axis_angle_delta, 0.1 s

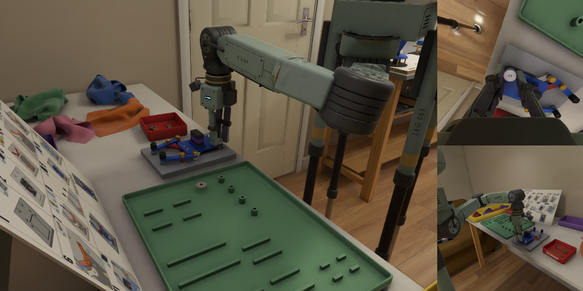R 499 -257 52, 0 -1 -100, 100 9 0, 22. Camera 1118 265 436, -68 -57 -45, -64 76 1

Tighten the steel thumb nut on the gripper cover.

position: 0.1 0.3 0.0; rotation: 0.02 -0.02 -1.00 23.5; gripper: 1.3
